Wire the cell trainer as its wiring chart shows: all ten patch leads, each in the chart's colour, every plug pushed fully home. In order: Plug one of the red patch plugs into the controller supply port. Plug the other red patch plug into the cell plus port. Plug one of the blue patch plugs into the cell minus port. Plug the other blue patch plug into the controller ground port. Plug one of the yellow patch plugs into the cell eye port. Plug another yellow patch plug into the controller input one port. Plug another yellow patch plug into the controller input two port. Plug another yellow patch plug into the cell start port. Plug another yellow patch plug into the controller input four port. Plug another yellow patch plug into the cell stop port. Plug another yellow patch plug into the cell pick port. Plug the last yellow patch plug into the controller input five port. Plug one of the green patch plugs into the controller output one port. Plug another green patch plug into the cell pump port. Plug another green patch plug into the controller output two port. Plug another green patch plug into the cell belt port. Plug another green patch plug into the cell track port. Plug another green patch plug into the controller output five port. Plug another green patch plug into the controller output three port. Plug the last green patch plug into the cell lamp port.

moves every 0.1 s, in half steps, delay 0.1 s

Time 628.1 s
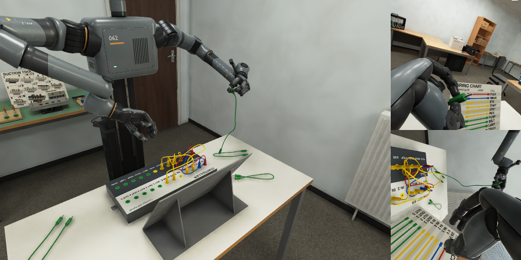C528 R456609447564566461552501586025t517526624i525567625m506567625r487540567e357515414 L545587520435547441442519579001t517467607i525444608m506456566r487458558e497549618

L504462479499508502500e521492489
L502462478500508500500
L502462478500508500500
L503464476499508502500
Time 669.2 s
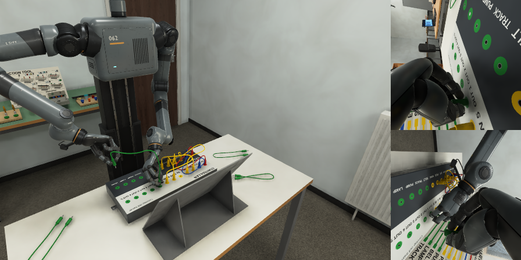C528 R419636443560566455559501581004t517535624i524556625m506556625r486543556e319536443 L462671454552574457560505580009t516465623i525441625m506440624r487459561e451600571

Lt500505500i500496500m500497500r500499506
Lt500501500r500499504
Lt500499500i500501500m500501500
hold
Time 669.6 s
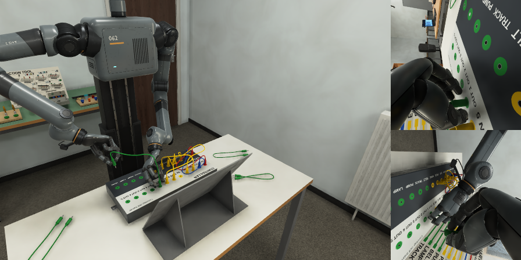C528 R419636443560566455559501581004t517535624i524556625m506556625r486543556e319536443 L462671454552574457560505580026t517474623i525432625m506432624r487460569e451600571

hold
Lr500500499
hold
L497494505r500500498
L491484511
L486470515
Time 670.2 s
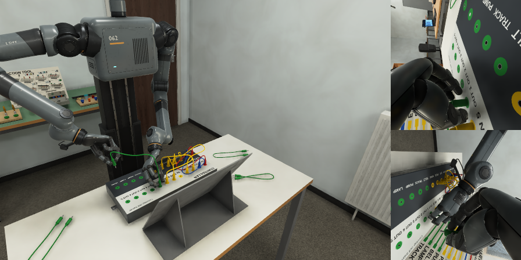C528 R419636443560566455559501581004t517535624i524556625m506556625r486543556e319536443 L462671454552574457560505580025t517474624i525432625m506433624r487459568e450599571

L486458519r500500499
L491450523
L494446522e462478528
L502446520500504500500
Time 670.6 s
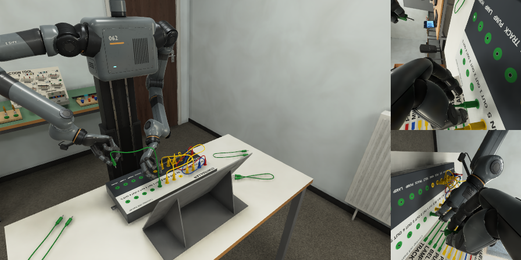C528 R419636443560566455559501581004t517535624i524556625m506556625r486543556e319536443 L459662458552574457560505580025t517474624i525432625m506433624r487459567e441596577

L509448520499512497500
L518452520499518497500
L526454523499520497500e559502538
L529454525498520496500
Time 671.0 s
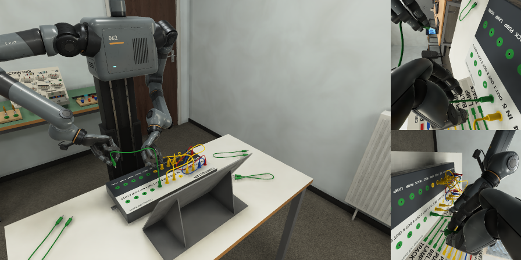C528 R419636443560566455559501581004t517535624i524556625m506556625r486543556e319536443 L461651462549573452566505575025t517474624i525432625m506433624r487459567e442593584

L530456528498522496500
L528460531499522497500
L526462535499524494500
R505500503501496503500 L523466540499524494500
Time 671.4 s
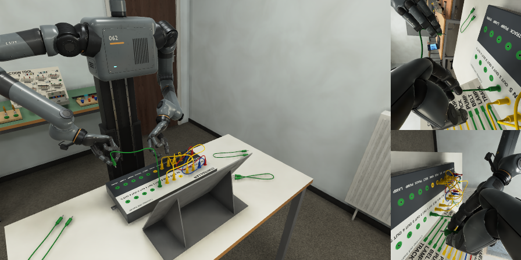C528 R419636443560566455559501581004t517535624i524556625m506556625r486543556e319536443 L467641468542571444577504563025t517474624i525432625m506433624r487459567e458592593

R515498509500492507500 L523470542498524496500
R520498513501490510500 L519478538499520497500
R520498513503490511500 L514486527499514497500e552472523
R514498508501492510500 L509492520498510499500
